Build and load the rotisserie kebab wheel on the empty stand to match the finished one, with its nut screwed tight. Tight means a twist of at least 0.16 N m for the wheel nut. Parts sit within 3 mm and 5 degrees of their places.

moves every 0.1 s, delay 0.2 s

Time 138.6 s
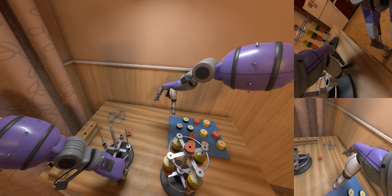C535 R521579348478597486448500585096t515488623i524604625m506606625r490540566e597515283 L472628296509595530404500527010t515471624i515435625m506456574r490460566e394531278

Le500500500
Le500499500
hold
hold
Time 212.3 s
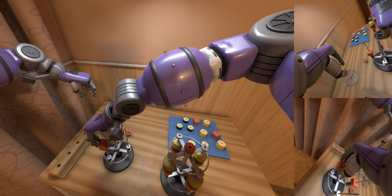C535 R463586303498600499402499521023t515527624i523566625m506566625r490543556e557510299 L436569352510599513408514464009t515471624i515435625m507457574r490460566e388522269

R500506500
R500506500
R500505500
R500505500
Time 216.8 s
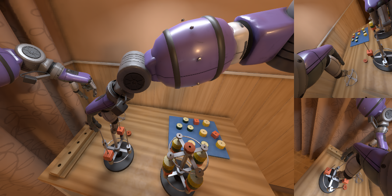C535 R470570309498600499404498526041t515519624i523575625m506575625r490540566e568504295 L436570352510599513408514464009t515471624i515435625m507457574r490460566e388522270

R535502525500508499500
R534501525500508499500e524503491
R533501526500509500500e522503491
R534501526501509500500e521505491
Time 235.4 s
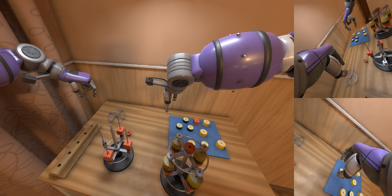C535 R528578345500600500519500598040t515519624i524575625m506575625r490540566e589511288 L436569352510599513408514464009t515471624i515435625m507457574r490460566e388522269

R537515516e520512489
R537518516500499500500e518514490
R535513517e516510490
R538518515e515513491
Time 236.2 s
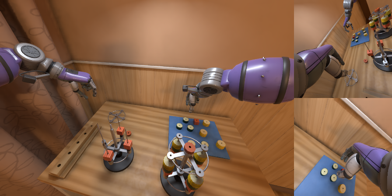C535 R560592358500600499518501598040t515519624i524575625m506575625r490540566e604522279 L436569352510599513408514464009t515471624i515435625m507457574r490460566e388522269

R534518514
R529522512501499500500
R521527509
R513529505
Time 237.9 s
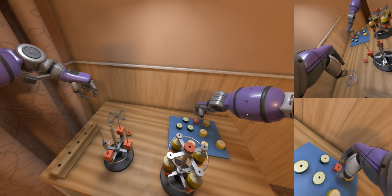C535 R578619366500600500517500599040t515519624i524575625m506575625r490540566e603536282 L436570352510599513408514464009t515471624i515435625m507457574r490460566e389522270

R500509501
R500503500
hold
hold
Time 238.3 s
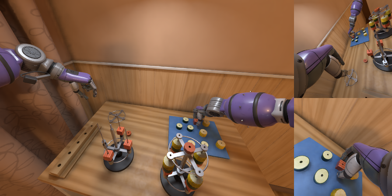C535 R578625367500600500518500598040t515519624i524575625m506575625r490540566e602540283 L435570352510599513408514464009t515471624i515435625m507457574r490460566e388522270

Rt500503500i500498500m500497500
Rt500509500i500492500m500492500
Rt500502500i500497500m500498500
Rt500506499i500498500m500498499r500500499
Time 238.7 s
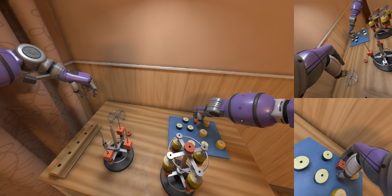C535 R578626366500600500518500598034t515522624i524572625m506571625r490540566e602540283 L435570352510599513408514464009t515471624i515435625m507457574r490460566e388522270

Rt500501500i500498500m500498500r500500501
Rt500504500i500496500m500496500r500500501
Rt500503500i500495500m500496500r500500501
Rt499500500i500499500m499500500r500500499
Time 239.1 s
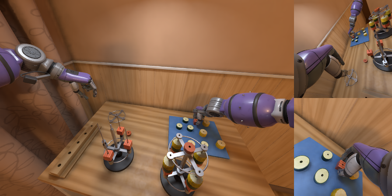C535 R578626366500600500518500598027t515526624i524569625m506569625r490540566e602540283 L436570352510599513408514464009t515471624i515435625m507457574r490460566e388522270

Rt500504499i500499500m500499500
Rt501509498i499497499m500497499r500500497
Rt501510498r500500497
Rt501510498i499495499m500495499r500500497
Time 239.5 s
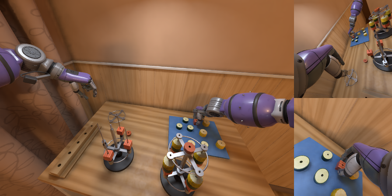C535 R578626366500600500518500598025t515527624i524567626m506567625r490540565e602540283 L436570352510599513408514464009t515471624i515435625m507457574r490460566e388522270

Rt501509498m500495498r500500497
Ri500494499r500500497
Rr500500497
R500499500r500501497
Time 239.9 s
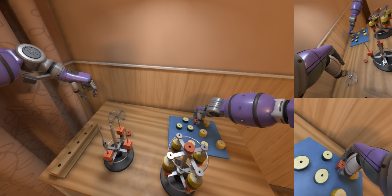C535 R578626366500600500518500598023t515528624i523567626m506567625r490540561e602540283 L436570352510599513408514464009t515471624i515435625m507457574r490460566e388522270

R500495501
R500490501r500501498
R500484500e506497495
R500478500r500501498
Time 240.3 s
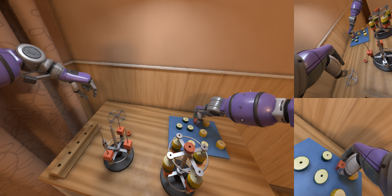C535 R578624367500600500518500598023t515528624i524566626m507567625r490541558e602539283 L436570352510599513408514464009t515471624i515435625m507457574r490460566e388522270

R499473500
R497468500
R490466496
R482466491
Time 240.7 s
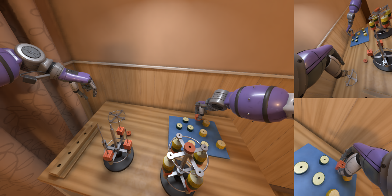C535 R578612366500600500518500598023t515528624i524566626m507567625r490542556e605535280 L435569352510599513408514464009t515471624i515435625m507457574r490460566e388522270

R474470488e500483499
R468476486
R464479485
R463478484
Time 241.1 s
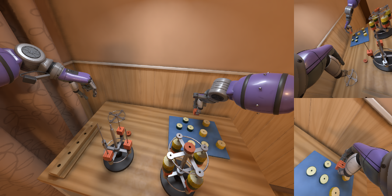C535 R567599361500600500518500598023t515528624i524566626m507567625r490542556e606528279 L435570352510599513408514464009t515471624i515435625m507457574r490460566e388522270

R464480485
R464480486e487486509
R464481486
R463479484499501500500
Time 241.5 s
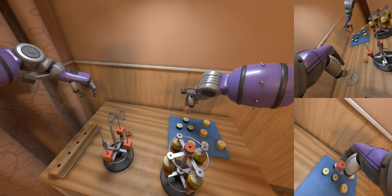C535 R552590355500600500518500598023t515528624i524566626m507567625r490542556e602523281 L435569352510599513408514464009t515471624i515435625m507457574r490460566e388522269

R464480484
R463478484
R465480485e480483510
R465480486
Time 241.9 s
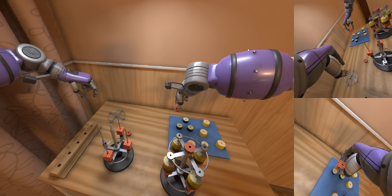C535 R535581348500600500519500598023t515528624i524566626m507567625r490542556e595518286 L436570352510599513408514464009t515471624i515435625m507457574r490460566e388522270

R464481486
R462481485500500500500
R462484485
R462487485e469486509
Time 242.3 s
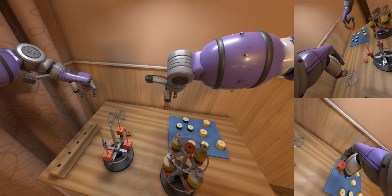C535 R519572341500600500519500598023t515528624i524566626m507567625r490542556e585511291 L436569352510599513408514464009t515471624i515435625m507457574r490460566e388522270

R460490485e465487509
R460494487e464491509
R459497487
R458498487
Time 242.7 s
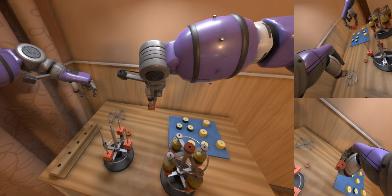C535 R502568335500600500519500598023t515528624i524566626m507567625r490542556e570506295 L435570352510599513408514464009t515471624i515435625m507457574r490460566e388522270

R458499488
R458500488500501500500
R458499487e458497501
R456499487e457499498
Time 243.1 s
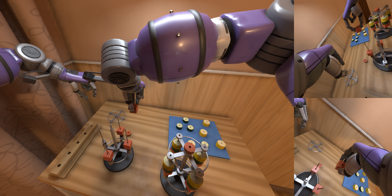C535 R485567330500600500520500598023t515528624i524566626m507567625r490542556e557505297 L435569352510599513408514464009t515471624i515435625m507457574r490460566e388522270

R458499487e461510501
R462500488t502509498m499496500r500501500e466519503
R468508489e470525504
R473506492
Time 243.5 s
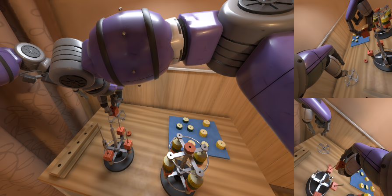C535 R467567325501600500520500598023t515528624i524566626m507567625r490542556e539506298 L436570352510599513408514464009t515471624i515435625m507457574r490460566e389522270

R479508493
R483509494
R487506496
R490504498
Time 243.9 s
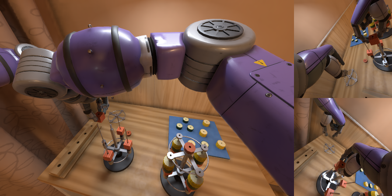C535 R455570321501600500520500598023t516528624i524566626m506566626r490543556e525514297 L436569352510599513408514464009t515471624i515435625m507457574r490460566e388522270

R495502499
hold
R500500500
hold
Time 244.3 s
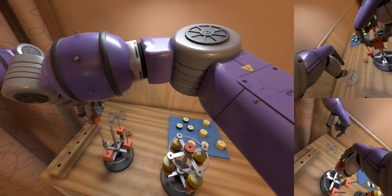C535 R452571320500600500520500598023t516528624i524566626m506566626r490543556e522515297 L436569352510599513408514464009t515471624i515435625m507457574r490460566e388522270

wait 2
R501501500501500500500
hold
R501501501501499499500t500509498m500496498e500505502
R501501500502499499500e501508503
R501501500502499499500e501507502
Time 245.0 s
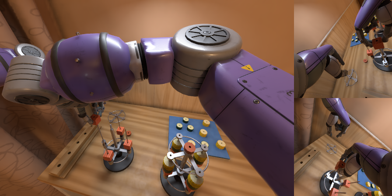C535 R452572320501600501520499598023t516528624i524566626m506566626r490543556e522515297 L436569352510599513408514464009t515471624i515435625m507457574r490460566e388522270

R500501500
R500502500501499500500
R500502500501499500500
hold
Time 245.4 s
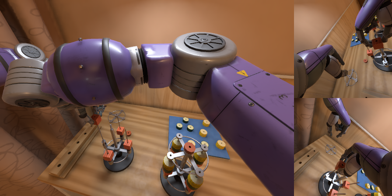C535 R453572321502600504518496598023t516528624i524566626m506566625r490543556e523518298 L436569352510599513408514464009t515471624i515435625m507457574r490460566e388522270

R500500500
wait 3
R499500499
R499500498
R500501499
R500502500
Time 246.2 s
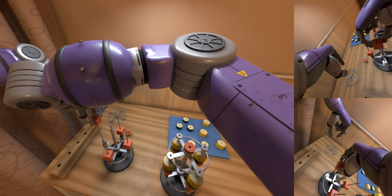C535 R453572320502600504518496598023t516528624i524566626m506566625r490543556e523518298 L436569352510599513408514464009t515471624i515435625m507457574r490460566e388522270

R500503500
R500503500
R500504500
R500505500
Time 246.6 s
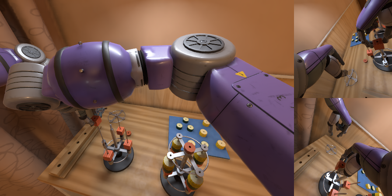C535 R453573320502600504518496598023t516528624i524566626m506566625r490543556e522519298 L436569352510599513408514464009t515471624i515435625m507457574r490460566e388522270

R500505500
R500505500
R500505500e500507502
R500506500e500511502
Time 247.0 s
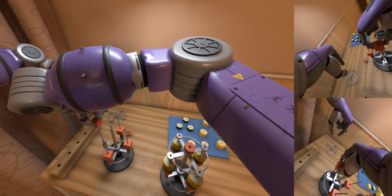C535 R453576320502600504518496598023t516528624i524566626m506566625r490543556e522520298 L436569352510599513408514464009t515471624i515435625m507457574r490460566e388522270

R500506500e500511502
R500505500e500508501
R500506500e500506501
R500505500
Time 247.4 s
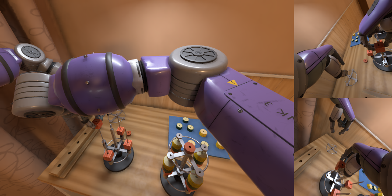C535 R453578320502600504518496598023t516528624i524566626m506566625r490543556e522524299 L436569352510599513408514464009t515471624i515435625m507457574r490460566e388522270

R500506499
R500505499t499509498i499495498m500497499
R500505500
R500505501
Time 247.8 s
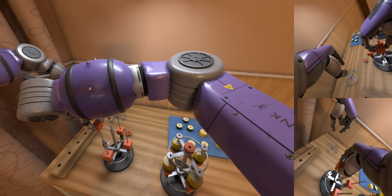C535 R453581320502600504518496598023t516528624i524566626m506566625r490543556e522526299 L436570352510599513408514464009t515471624i515435625m507457574r490460566e388522270

R500505501
R500506500
R500506499e499508501
R500505499e500510502
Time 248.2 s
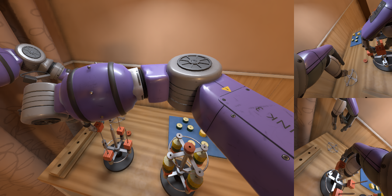C535 R453583320502600504518496598023t514528624i523566625m506567625r490543556e522527299 L436570352510599513408514464009t515471624i515435625m507457574r490460566e388522270

R500505500e500511502
R500505500e500509501
R500506500t502509498m500496499
R500506501
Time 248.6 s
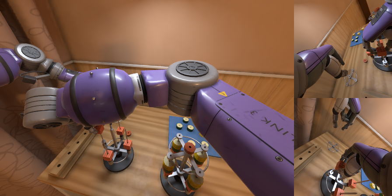C535 R453585320502600504518496598023t514528624i523566625m506567625r490543556e522531300 L435569352510599513408514464009t515471624i515435625m507457574r490460566e388522269

R500506500
R500505499
R500506500
R500506500
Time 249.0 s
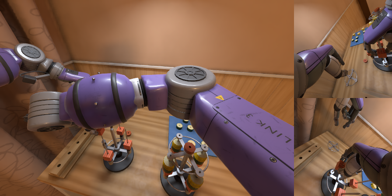C535 R453588320502600504518496598023t515528624i523566625m506566625r490543556e522533300 L435569352510599513408514464009t515471624i515435625m507457574r490460566e388522269

R500505500e500507500
R500505500e501510500
R501506501e501511500
R500506501e500509500
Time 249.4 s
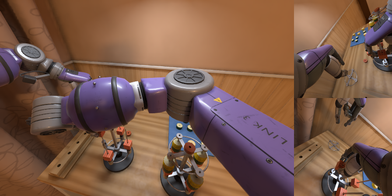C535 R453590320502600504518496598023t515528624i523566625m506566625r490543556e522536300 L436569352510599513408514464009t515471624i515435625m507457574r490460566e388522269

R500505500e499506500
R500505499
R500505500
R500506500
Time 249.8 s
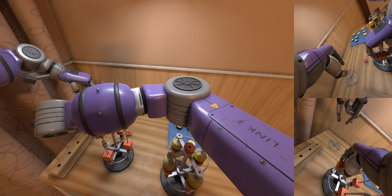C535 R453592320502600504518496598023t515528624i523566625m506566625r490543556e522538300 L436570352510599513408514464009t515471624i515435625m507457574r490460566e388522270

R501506500e500508500
R501506500e501511500
R500505500e500510499
R500504500e500508499
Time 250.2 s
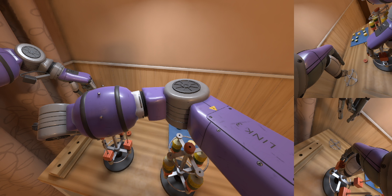C535 R453595320502600504518496598023t515528624i523566625m506566625r490543556e523542300 L435569352510599513408514464009t515471624i515435625m507457574r490460566e388522270

hold
hold
hold
Rt501507499i500497500m500497499
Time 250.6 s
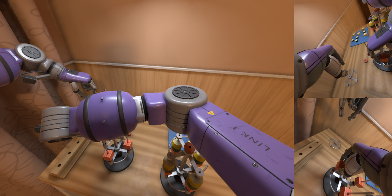C535 R453597320502600504518496598023t515528624i523566625m506566625r490543556e523544300 L436570352510599513408514464009t515471624i515435625m507457574r490460566e388522270

Rt500502500i500499500m500499500
Rt500499500i500501500m500501500
Rt500499500
Rt500498500i500502500m500502500
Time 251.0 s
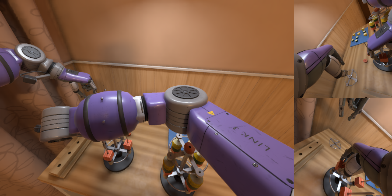C535 R453597320502600504518496598025t515527625i524567625m506567626r490543556e523544300 L436569352510599513408514464009t515471624i515435625m507457574r490460566e388522270

Rt500498500i500503500m500503500
Rt500494500i500506500m500506500r500499501
Rt500494500m500506500r500499505
Rr500497506
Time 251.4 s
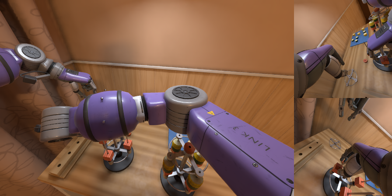C535 R453596320502600504518496598032t515524625i524571625m506571626r490543556e523544300 L436569352510599513408514464009t515471624i515435625m507457574r490460566e388522270

Ri500502500r500498507
Rr500499505
hold
Rr500500502
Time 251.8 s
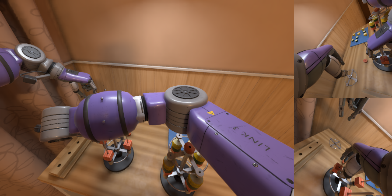C535 R453596320502600504518496598040t515519625i524575625m506575626r490540564e523544300 L436569352510599513408514464009t515471624i515435625m507457574r490460566e388522270

hold
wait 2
R500495500t500496500i500503500m500503500
R500489500
R500484500
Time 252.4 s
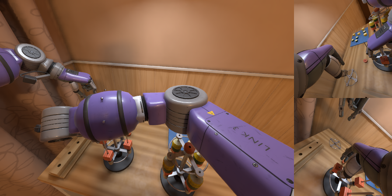C535 R453596320502600504518496598042t515518625i524575625m506576626r490540566e523544300 L436570352510599513408514464009t515471624i515435625m507457574r490460566e388522270

R499479500i500501500
R499472500e499481501
R500468500e500468500
R501463500e500458498
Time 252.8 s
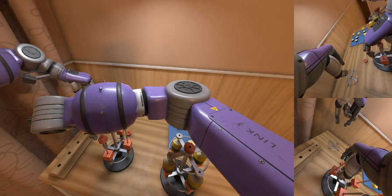C535 R453586320502600504518496598047t515515625i524578625m506578626r490540566e523538300 L436569352510599513408514464009t515471624i515435625m507457574r490460566e388522270

R503460501500499500500e503456496
R515471504500497500500e518467501
R530483509499495500500e534481506
R539494513498494500500e545494509
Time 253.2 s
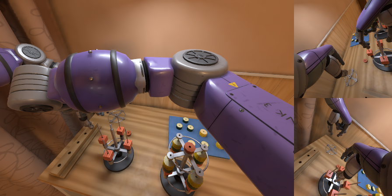C535 R455571321502600505516495599047t515515625i524578625m506578626r490540566e526521300 L435569352510599513408514464009t515471624i515435625m507457574r490460566e388522270

R541498513499493500500e548499507
R544503513499493500500e551503505
R544502513499493500500e552503502
R543501514499493500500e550503498
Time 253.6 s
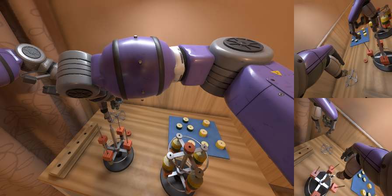C535 R473570326501600503506497600047t515515625i524578625m506578626r490540566e547520303 L435570352510599513408514464009t515471624i515435625m507457574r490460566e388522270

R543500515498493500500e549506495
R542500515498493500500e547510492
R542503514499493500500
R543503514499493500500
